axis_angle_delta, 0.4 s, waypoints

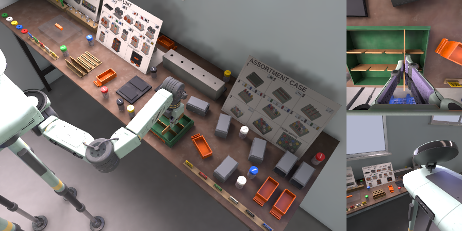R 637 -349 63, 0 0 -100, 1 -100 0, 2. Base. Camera 127 -807 1143, 41 37 -83, 67 -74 0

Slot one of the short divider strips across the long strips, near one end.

position: 0.0 0.0 -1.4; gripper: 0.0
base: 0.0 0.0 0.0
